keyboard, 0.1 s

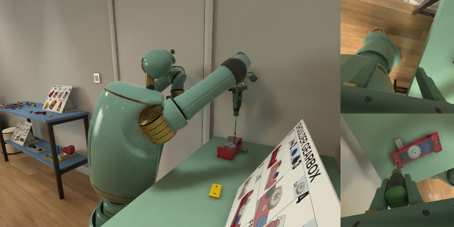R 330 174 929, 1 100 -1, -72 0 -70, 29. L 33 246 941, 0 100 0, 83 0 -56, 75. Base. Camera 399, 0 22 98, 100 2 0

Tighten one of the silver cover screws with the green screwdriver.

R> f5 e2 x9
